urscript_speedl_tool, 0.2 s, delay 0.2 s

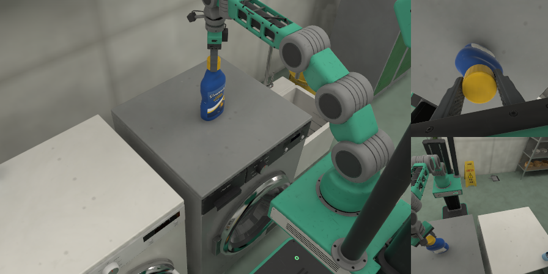R 40 828 1140, 0 100 0, 3 0 100, 48. Camera 1074, 1 73 68, 100 -1 0

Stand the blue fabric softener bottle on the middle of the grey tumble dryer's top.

speedl(in_tool([0.000, 0.000, 0.000, 0.00, 0.00, 0.00]), a=5)
rq_move(69)
